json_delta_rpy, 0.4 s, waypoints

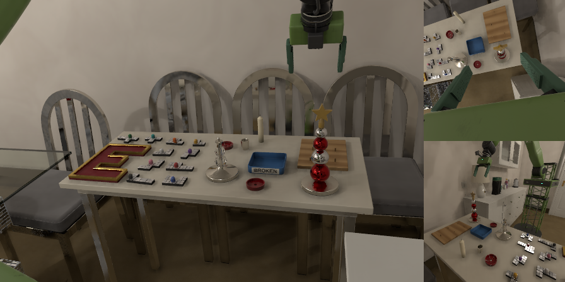R 926 -96 386, 48 14 -87, 26 -97 -1, 104. Base. Camera 58 -339 601, 76 50 -41, 51 -86 -10

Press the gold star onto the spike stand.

{"done": true}
